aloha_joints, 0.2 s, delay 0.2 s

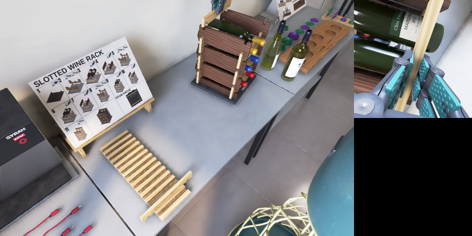R joints 118 45 52 75 -66 -79 -77, 880 -433 1195, 0 0 -100, 99 13 0, 11. Torso joints 795. Base. Camera 276 491 1708, 43 -46 -77, -73 -68 0
[2.056, 0.785, 0.903, 1.300, -1.155, -1.376, -1.338, 0.10, 0.795, 0.000, 0.000, 0.000]

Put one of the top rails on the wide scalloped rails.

[2.053, 0.781, 0.901, 1.301, -1.154, -1.371, -1.335, 0.00, 0.795, 0.000, 0.000, 0.000]
